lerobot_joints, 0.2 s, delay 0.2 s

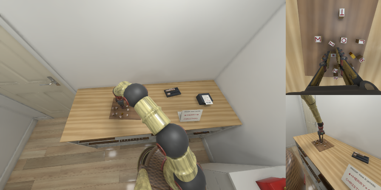R joints -53 44 31 67 0 39 -58, 443 540 890, 0 0 -100, -94 -35 1, 19. Torso joints 355. Base. Camera 45 219 1833, 53 14 -84, 26 -96 0
{"j1.pos": -52.6, "j2.pos": 43.8, "j3.pos": 30.5, "j4.pos": 66.6, "j5.pos": 0.1, "j6.pos": 39.0, "j7.pos": -58.3, "grip.pos": 15, "t1.pos": 355.0, "forward.pos": 0.0, "left.pos": 0.0, "turn_left.pos": 0.0}

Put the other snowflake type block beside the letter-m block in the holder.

{"j1.pos": -52.5, "j2.pos": 42.6, "j3.pos": 30.4, "j4.pos": 67.4, "j5.pos": 0.1, "j6.pos": 39.7, "j7.pos": -58.3, "grip.pos": 10, "t1.pos": 355.0, "forward.pos": 0.0, "left.pos": 0.2, "turn_left.pos": 0.0}
